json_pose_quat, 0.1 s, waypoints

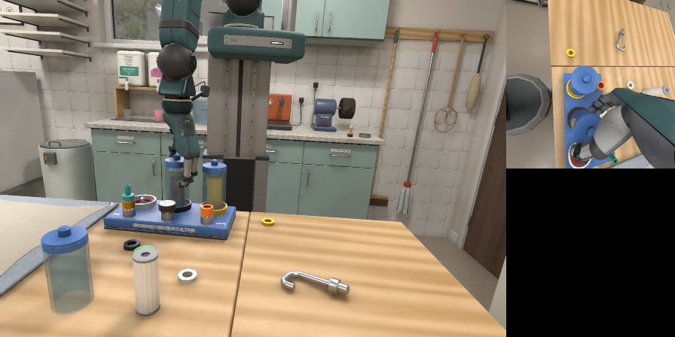R 434 -151 131, -49 -34 -80, 67 45 -60, 68, tips 16 7 124, 21 90 125, 4 90 125. Base. Camera 1137 -35 325, -96 9 -26, 8 100 5
{"arm": {"position": [0.434, -0.151, 0.131], "rotation": [0.146, -0.446, -0.837, 0.280], "gripper": 0.068, "thumb": [0.016, 0.007, 0.124], "index": [0.021, 0.090, 0.125], "middle": [0.004, 0.090, 0.125]}, "base": [0.000, 0.000, 0.000]}

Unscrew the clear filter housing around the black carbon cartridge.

{"arm": {"position": [0.433, -0.152, 0.131], "rotation": [0.167, -0.492, -0.811, 0.271], "gripper": 0.083, "thumb": [0.016, -0.003, 0.124], "index": [0.021, 0.098, 0.125], "middle": [0.004, 0.099, 0.125]}, "base": [0.001, 0.000, -0.001]}
